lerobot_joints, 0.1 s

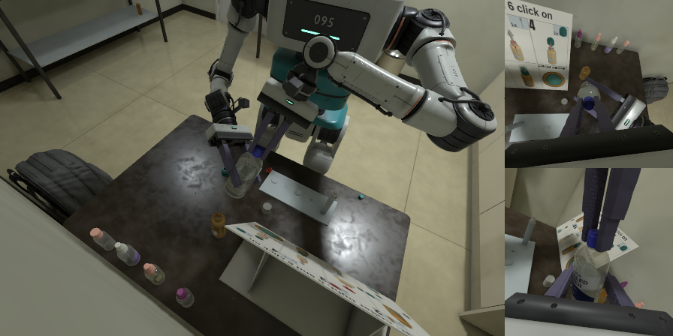R joints -3 21 -17 123 -134 44 -54, 484 -50 162, 67 67 -31, 72 -50 47, 62. L joints 82 19 -77 115 -116 88 97, 439 -42 241, 38 -28 -88, 1 -95 30, 26. Torso joints 365. Base. Camera 828 73 695, -58 -19 -79, -38 92 6
{"right_j1.pos": -3.0, "right_j2.pos": 21.3, "right_j3.pos": -16.8, "right_j4.pos": 122.7, "right_j5.pos": -133.8, "right_j6.pos": 43.6, "right_j7.pos": -54.3, "right_grip.pos": 49, "left_j1.pos": 82.3, "left_j2.pos": 18.9, "left_j3.pos": -76.8, "left_j4.pos": 115.1, "left_j5.pos": -115.9, "left_j6.pos": 87.5, "left_j7.pos": 96.9, "left_grip.pos": 20, "t1.pos": 365.5, "forward.pos": 0.0, "left.pos": 0.0, "turn_left.pos": 0.0}

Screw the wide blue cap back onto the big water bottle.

{"right_j1.pos": -3.0, "right_j2.pos": 21.3, "right_j3.pos": -16.8, "right_j4.pos": 122.8, "right_j5.pos": -133.7, "right_j6.pos": 43.7, "right_j7.pos": -54.3, "right_grip.pos": 45, "left_j1.pos": 82.5, "left_j2.pos": 19.0, "left_j3.pos": -77.0, "left_j4.pos": 115.1, "left_j5.pos": -115.7, "left_j6.pos": 87.2, "left_j7.pos": 95.3, "left_grip.pos": 16, "t1.pos": 365.6, "forward.pos": -0.2, "left.pos": 0.0, "turn_left.pos": 0.0}
